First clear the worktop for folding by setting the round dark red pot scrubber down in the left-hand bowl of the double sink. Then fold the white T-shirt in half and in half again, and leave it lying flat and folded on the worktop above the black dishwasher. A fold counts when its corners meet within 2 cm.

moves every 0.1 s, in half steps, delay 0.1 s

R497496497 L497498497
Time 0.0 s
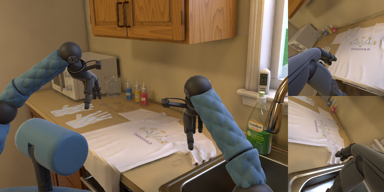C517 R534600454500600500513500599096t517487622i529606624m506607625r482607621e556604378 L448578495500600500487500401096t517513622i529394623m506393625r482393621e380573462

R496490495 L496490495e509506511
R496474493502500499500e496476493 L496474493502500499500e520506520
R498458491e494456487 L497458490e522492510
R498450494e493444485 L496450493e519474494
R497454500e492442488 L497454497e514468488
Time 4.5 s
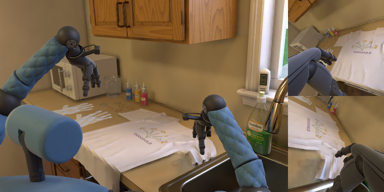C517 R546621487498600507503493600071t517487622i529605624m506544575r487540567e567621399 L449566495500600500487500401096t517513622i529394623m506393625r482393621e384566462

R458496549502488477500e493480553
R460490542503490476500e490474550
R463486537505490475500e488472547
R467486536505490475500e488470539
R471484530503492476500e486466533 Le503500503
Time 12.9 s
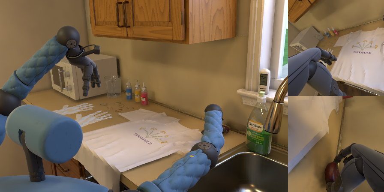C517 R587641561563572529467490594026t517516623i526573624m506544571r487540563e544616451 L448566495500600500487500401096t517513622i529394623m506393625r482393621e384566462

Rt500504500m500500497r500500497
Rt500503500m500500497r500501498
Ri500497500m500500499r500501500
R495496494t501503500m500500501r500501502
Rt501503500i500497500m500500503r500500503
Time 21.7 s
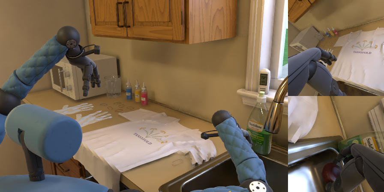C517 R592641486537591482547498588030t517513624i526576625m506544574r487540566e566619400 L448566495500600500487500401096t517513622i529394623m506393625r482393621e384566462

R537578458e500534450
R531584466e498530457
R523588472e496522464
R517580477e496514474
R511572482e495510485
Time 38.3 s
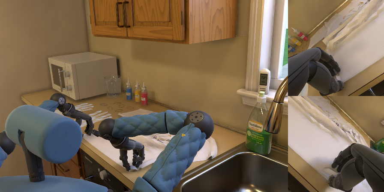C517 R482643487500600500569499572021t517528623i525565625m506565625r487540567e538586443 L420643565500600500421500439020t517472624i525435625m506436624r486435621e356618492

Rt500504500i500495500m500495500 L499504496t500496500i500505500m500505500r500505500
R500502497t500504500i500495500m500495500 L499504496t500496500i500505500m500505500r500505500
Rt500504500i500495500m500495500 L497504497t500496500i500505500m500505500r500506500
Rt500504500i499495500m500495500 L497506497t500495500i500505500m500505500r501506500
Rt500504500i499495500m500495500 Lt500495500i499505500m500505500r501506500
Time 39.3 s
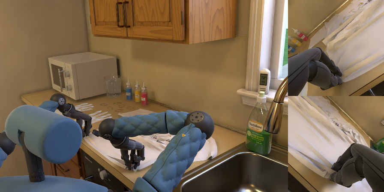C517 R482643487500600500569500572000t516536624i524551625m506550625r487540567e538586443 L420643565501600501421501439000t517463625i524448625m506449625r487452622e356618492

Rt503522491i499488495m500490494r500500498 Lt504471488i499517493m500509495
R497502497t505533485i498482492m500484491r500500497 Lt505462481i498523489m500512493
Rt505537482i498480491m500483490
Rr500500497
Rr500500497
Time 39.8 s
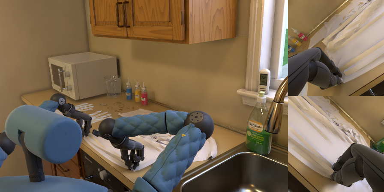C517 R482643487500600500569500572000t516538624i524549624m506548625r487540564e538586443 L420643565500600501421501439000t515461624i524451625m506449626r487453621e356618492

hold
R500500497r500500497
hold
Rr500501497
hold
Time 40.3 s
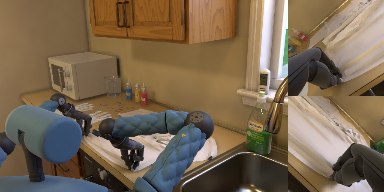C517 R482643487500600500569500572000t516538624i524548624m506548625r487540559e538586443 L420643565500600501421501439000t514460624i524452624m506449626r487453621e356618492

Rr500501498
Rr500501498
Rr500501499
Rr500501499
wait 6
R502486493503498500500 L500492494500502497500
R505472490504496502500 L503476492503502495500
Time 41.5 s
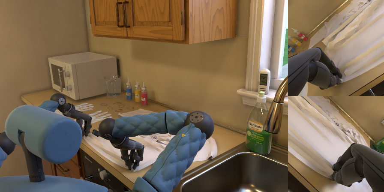C517 R482642487500600501569500573000t516538624i524548624m506548625r486543556e538586442 L420642564501600501421501439000t513461624i523453624m506449626r487453621e356618492

R510452487506494500500 L508454488508500491500
R513436484508492501500 L511434485510500487500
R516422481511488501500 L513422481511500482500
R519414479511486501500 L519414479514500480500
R520408475514486501500e526490444 L520410475514500480500
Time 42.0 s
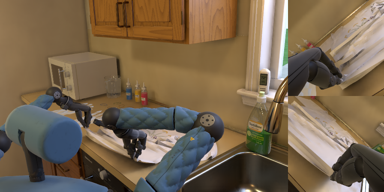C517 R486625483498600509562494578000t515538624i524548624m506548625r486543556e545583432 L425625561514598511422518440000t513460624i523453624m506449626r487453621e351615491

R522408471515486503500e527494440 L519408470516498481500
R524408464518484503500 L520410465516498481500
R526410459521482503500 L521414461513498481500e486478493
R526414457524482503500e535530454 L522418455513496481500
R525416452525480502500e533536461 L521418451514496483500
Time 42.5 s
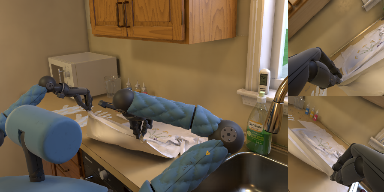C517 R492602475494597524551482584000t515538624i524548624m506548625r486543556e552584418 L431604554529593523427537442000t513459624i523453624m506449626r487453621e348610490

R524418451525480502500e526536469 L515418450514496483500
R518416450525482502500e519526473 L510420447513496484500
R507420452524484500500e510514487 L496424446513496484500
R495422451523484499500e503502492 L482424445513496484500
R488426452520486499500 L470428444513496484500
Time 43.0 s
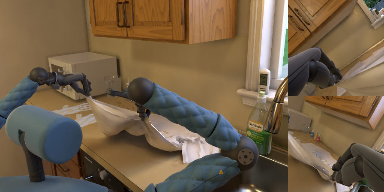C517 R496580463486588545536462585000t515538624i524547624m506548625r486543556e558591409 L434582540542584536437555445000t512455622i523456623m506446627r487453621e342604487

R485428452520488499500 L464432439514494485500t509470484
R485438458519490497500e492488509 L458442439512494487500
R486448462516490497500 L458452439511494488500
R491462471513492497500 L462466443508494491500
R496472474511494498500 L466476448505494493500
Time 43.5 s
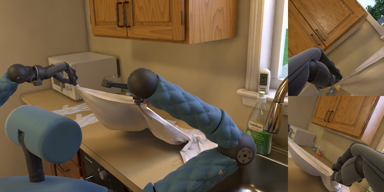C517 R493563452483579558526447581000t515538624i523547624m506548625r486543556e556587408 L423566523550572548449569449000t511455622i523457622m506446627r487453621e330600482

R499482480 L474484457505496496500
R500488487504498499500 L481490472503496497500
R499494493 L490496485
L496500498
hold
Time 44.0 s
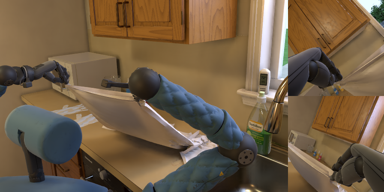C517 R493561450482577561524444579000t515538624i523547624m506548625r486543556e556587407 L419563517550570551452572449000t511452621i523458622m506444629r487453621e326600479

Lt509474486
hold
hold
L497498500
hold
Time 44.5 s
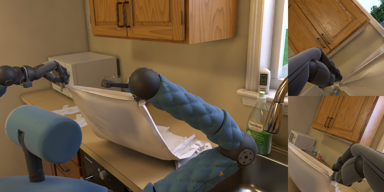C517 R493561449482577561524444579000t515538624i523547624m506548625r486543556e556587407 L419563517550570551452571450000t511452621i523458622m506444628r487453621e326600480

hold
hold
hold
hold
hold
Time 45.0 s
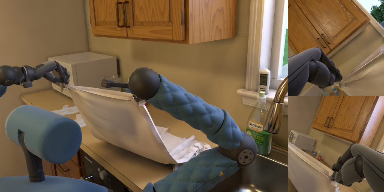C517 R493561449482577561524444579000t515538624i523547624m506548625r486543556e556587407 L419563517550570551452571450000t511452621i523458622m506444628r487453621e326600480

hold
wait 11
R499498496500502500500 L496498493
R499498493 L493498485500498500500
R497496490500502497500 L489496478500496500500
R500496487500504497500 L489496472500496500500
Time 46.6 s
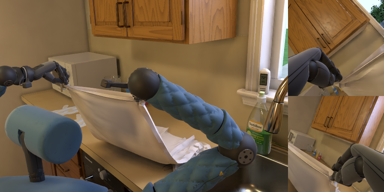C517 R493561449483578561525444579000t515538624i523547624m506548625r486543556e556587407 L419564516549570551452571449000t511452621i523458622m506444628r487453621e325600479

R501498486499506498500 L487498469500494500500e488490489
R500500484499506498500 L487500464500494500500e485488486
R498498483500506497500 L483496459500494500500i499512493m500520489
R500498484499506496500 L483500462498494501500
R500498487499506496500 L487498466500496500500
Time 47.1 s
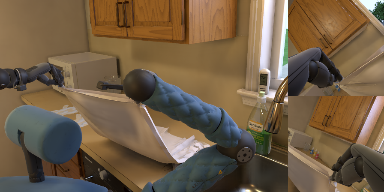C517 R494561446488578561528443578000t515538624i523547624m506548625r486543556e554584406 L415563506546570555455572447000t510450620i523461620m506442629r487453621e321596475

R500498487499506498500 L489498472501496502500
R501498489 L490496477501496502500
R501498492500502500500 L493496482
L497496490
hold
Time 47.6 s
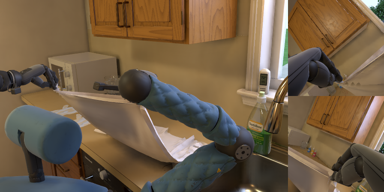C517 R494561443491579561530444577000t515538624i523547624m506548625r486543556e553582406 L413563501544570556456571445000t511450620i523462620m506442629r487453621e320595474

hold
L499498498
R497496497
hold
hold
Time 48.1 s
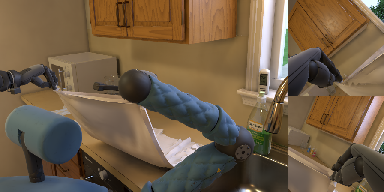C517 R494561444491579561530444577000t515538624i523547624m506548625r486543556e553582406 L413563500544570556456571445000t511450620i523462619m506442629r487453621e320594474

hold
hold
hold
hold
hold
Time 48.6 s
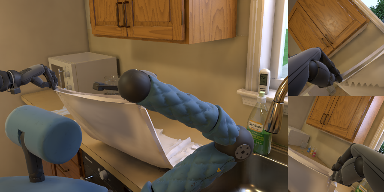C517 R494561444491579561530444577000t515538624i523547624m506548625r486543556e553582406 L413563500544570556456571445000t511450620i523463619m506442629r487453621e320595474

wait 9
R494498500 L496498501
R489496502 L491498508500502500500
R482496507 L486498515
R477496510502498499500 L482498518502504499500
R471496512 L478498524502506499500
R466494513499498498500 L475498526500506500500
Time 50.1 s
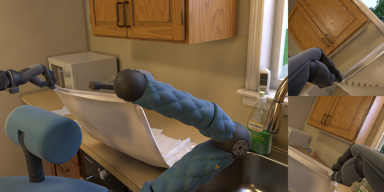C517 R490561446491579561529443577000t515538624i523547624m506548625r486543556e551579409 L410563504546570555455572447000t511450620i523463619m506442629r487453621e317598474

R466494516500498500500 L474498528500506500500
R468494515502498499500e486484512 L475496526499506498500
R472496511502498499500 L480498523500504500500
R477496507500498500500 L483498520502504499500
R482496507 L486498515
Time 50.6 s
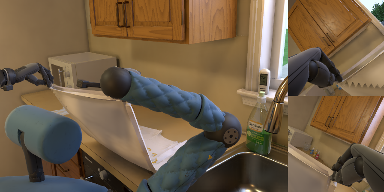C517 R482560450491579561528443578000t515538624i523547624m506548625r486543556e547575411 L404563511548570553453572449000t511450620i523463619m506442629r487453621e314602473

R487496506 L491496511500502500500
hold
hold
L500498497
hold
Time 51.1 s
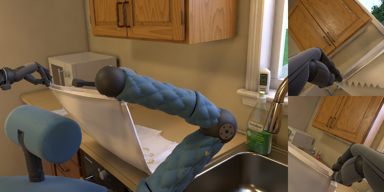C517 R480560451491579561527444578000t515538624i523547624m506548625r486543556e545573413 L403564514550570552452572450000t511450620i523463619m506442629r487453621e313604473

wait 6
R502500499 L508500503
R506504500498500501500 L518502511
R510510505497502503500 L529506522
R514514507496504501500 L538510528
R516516510494506502500 L547512536498502501500
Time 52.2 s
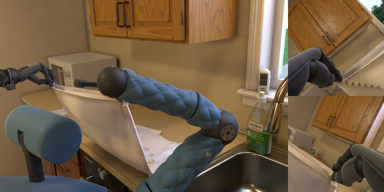C517 R481562452490580560528445578000t515538624i523547624m506548625r486543556e546574413 L406565517550570552452572449000t511450620i523463619m506442629r487453621e316604475

R518520511493506504500 L554514541
R522524513493506504500 L556518544e542502525
R524526516493508501500 L556522544500498500500
R528530521492508499500 L554526541
R532534525490510501500 L552534540
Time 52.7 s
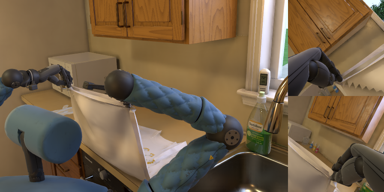C517 R487569457492584554535451580000t515538624i523547624m506548625r486543556e550580414 L422571530549571551451570449000t511450620i523463619m506442629r487453621e329605483

R537540531489510499500 L551538538501498502500
R540544534489512496500 L550542536
R543544537489512496500 L548542535500498500500
R542546537487512498500 L547546536
R544548539487514498500 L546546535500498500500
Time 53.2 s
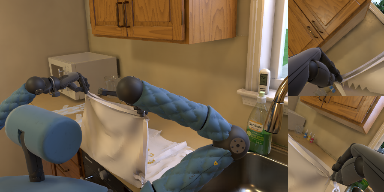C517 R497580465498589546542458581000t515538624i523547624m506548625r486543556e554587415 L435581540548572551451570448000t511450620i523463619m506442629r487453621e338609487

R544548539489514496500 L546546535e537518513
R544546539489512496500 L546546535500496500500
R544546539489512496500e513528497 L546546535
R544548539490514498500 L547548533500498500500
R541548539489514499500 L544548533
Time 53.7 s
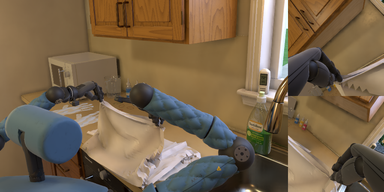C517 R510594476505593535550467580000t515538624i524547624m506548625r486543556e559596415 L448595551546572552452569446000t511450620i523463619m506442629r487453621e348614491

R539550540489512499500 L543548532500498500500
R539550540489514499500 L541552533
R540552537490514501500 L543552532
R538552538490514501500 L541554533
R538552538489514502500 L542554530
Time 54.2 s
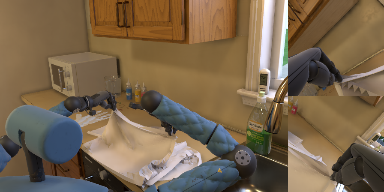C517 R522609487509597524560476576000t515539624i524547624m506548625r486543556e561603417 L460609560545573552452569445000t511450620i523463619m506442629r487453621e361622493

R537554537489514502500 L540554531
R537552537491514502500 L539552530
R536550535491512502500 L538550528e554510493
R533546532493510501500 L535548525
R528540529496508501500 L531540524
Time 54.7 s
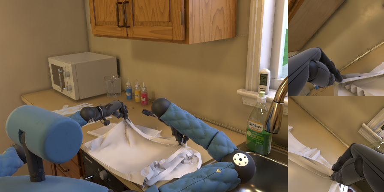C517 R533626499509599511571486569000t515539624i524547624m506548625r486543556e561609421 L473626570545573552452569445000t511450620i523463619m506442629r487453621e377627491

R522534523496506501500 L526536518e549500490
R517526517 L519526513e539490490
R512516511 L511514507e530490492
R505508506 L505508503e522494495
R501502502e498496504
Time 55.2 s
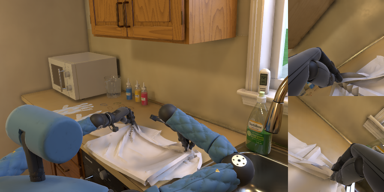C517 R539634504509599508573488567000t515539624i524547624m506548625r486543556e561611422 L479634575545572552452569445000t511450620i523463619m506442629r487453621e384626489

hold
hold
hold
hold
hold
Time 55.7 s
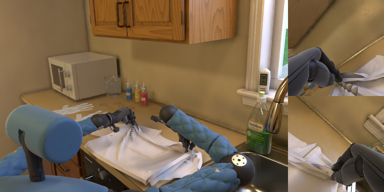C517 R539635505509599509573488567000t515539624i524547624m506548625r486543556e561611421 L480635576545572552452569446000t511450620i523463619m506442629r487453621e385626489

L495498494
R496494498
hold
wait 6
R499498498 L496498495
R499502498500502500500 L500502500502498499500
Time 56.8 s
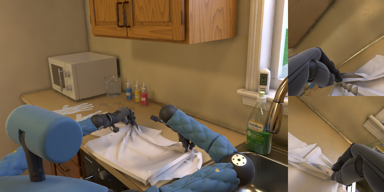C517 R539634505509599509573488567000t515539624i524547624m506548625r486543556e561611421 L479635575545572552452569446000t511450620i523463619m506442629r487453621e385626489

R502508499 L505508506502496499500
R502512499499502498500 L509510508503496497500
R502512499 L508510509503494497500e535500489
R499508498 L504508505503494497500e529498491
R502506499t506534483 L501502502t509477488i499507496r500499500e523502490
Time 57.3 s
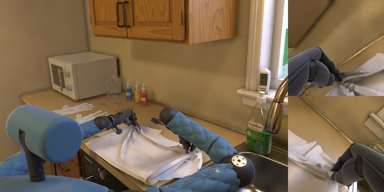C517 R540637505509599508574488566000t515539624i524547624m506548625r486543556e561612422 L482638578545571555455570445000t511450620i523463619m506442629r487453621e391627488

Rt504524489i499493497m500493494r500499502 L500500497t507487493i500499500m500513492r500495500e518502490
Rt502503497i501509500m500509499r500499505 Lt503507500i501486504m500501495r499488500
Rt501487500i502520501m500518501r500500507 Lt501520503i502474505m500493496r499484501
R496496498t501483500i502519500m500518500r500500507 Lt501525504i502476505m500492497r499490500
Rt501483501i502516500m500515501r500499505 Lt502527505i502483504m500493498r499492499
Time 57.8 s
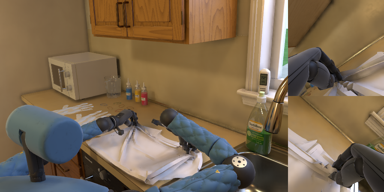C517 R540639505509599508574488566010t517534623i525560625m506560624r487542562e562612421 L482638580544570556456571445000t512457620i524449622m506438625r486440622e393627486

Rt500493500i501506500m500507500r500498504 Lt505512502i501491501m500497499r500495499
Rm500502500r500499502 Lt504502501
Rt500501500 Lm500501500
Lt501498500
hold
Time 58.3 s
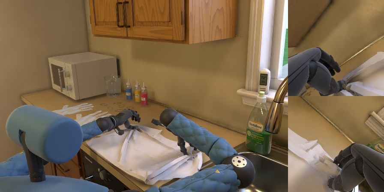C517 R540639505509599508574488566030t517524623i526570625m506570624r487540567e562612421 L482638580544570556456571445024t517474624i525434625m506433624r486433621e393627486

hold
hold
hold
L493496492
hold
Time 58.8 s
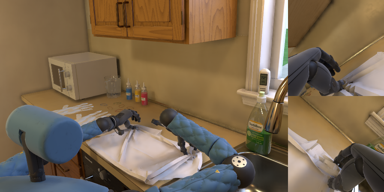C517 R540639505509599508574488566030t517524623i526570625m506570624r487540567e562612421 L482638580544570556456571445023t517473624i525434625m506434624r486433621e393627486

hold
hold
R497486497t500499500i500501500m500501500 L493488492t500501500i500499500m500499500r500499500
R499474496498500501500t500497500i500502500m500502500 L491476489502498499500t500502500i500497500m500497500r500497500
R497458497 L490458485t500503500i500497500e484478506
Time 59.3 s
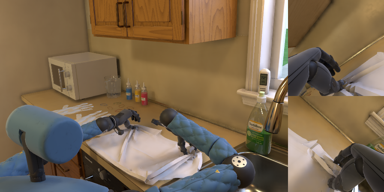C517 R540638505509599508574488566030t517524623i526570625m506570624r487540567e561612421 L482638579544570556456571445023t517473624i525434625m506433624r486433621e392627487

R496450498t500497500i500502500m500503500 L487448482e478462505
R492444497t500498500i500502500 L478436471t500502500i500498500m500498500r500498500e459462511
R489444496t500498500i500503500m500503500 L468436459e442472515
R486452496t500498500 L460444453e434480515
R486462496t500497500i500502500m500502500 L460456453e438486511
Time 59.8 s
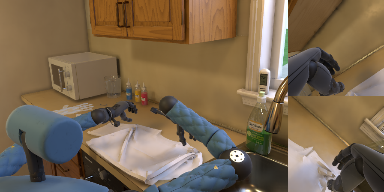C517 R539624504509599507574489566038t517520623i526574625m506574624r487540567e559606424 L477622572544569557457572445030t517477624i526430625m506430624r485429621e377618491

R490474495t500498500 L467474462e454494508
R493484495 L479484476e474498504
R496492495 L490492488e490500501
R497494497
hold
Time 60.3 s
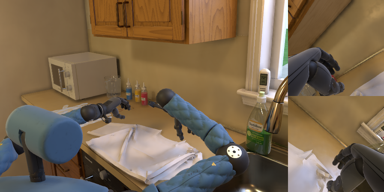C517 R537620504509599507574489566041t517518623i526575625m506576624r487540567e558605425 L471617566544570557457572445031t517477624i526430625m506429624r485429621e369617492

hold
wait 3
L502498499
hold
L499498498
hold
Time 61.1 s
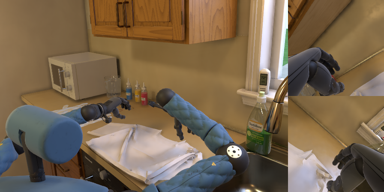C517 R537620504509599507574489566041t517518623i526575625m506576624r487540567e558605425 L472617566544570557457572445031t517477624i526430625m506429624r485429621e370617492

L496496498
Lt502500500i500497500
Lt523489499i501485501m500491503r500497501
Lt545470489i504455493m500473504r499485503
Lt549450472i506443482m500441494r496456497
Lt527440459i505451476m500432477r494441484
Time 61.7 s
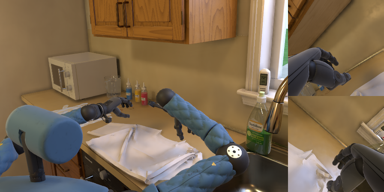C517 R537620504509599507574489566041t517518623i526575625m506576624r487540567e558605425 L471617566544570557457572445038t552460620i529399623m506411629r484419623e370617492

Lt498447460i503472480m500453479r495447475
Lt487468476i502486488m500477482
Lt489487492i501495495m500493493
Lt494501504i499504504m500515510r500502502
Lt493510512i498515513m500568520r504537520
